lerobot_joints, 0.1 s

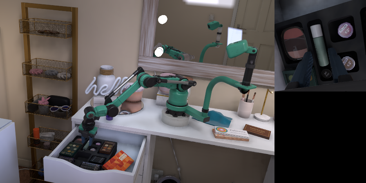R joints 8 82 130 -16 92 -50, 434 -111 680, -7 -26 -96, -67 73 -15, 25. Camera 869 862 1324, -55 -77 -34, -83 56 8
{"j1.pos": 8.2, "j2.pos": 82.2, "j3.pos": 130.1, "j4.pos": -15.7, "j5.pos": 91.7, "j6.pos": -49.9, "grip.pos": 33}

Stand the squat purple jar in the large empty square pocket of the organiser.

{"j1.pos": 8.2, "j2.pos": 81.2, "j3.pos": 129.8, "j4.pos": -15.7, "j5.pos": 91.7, "j6.pos": -49.9, "grip.pos": 41}
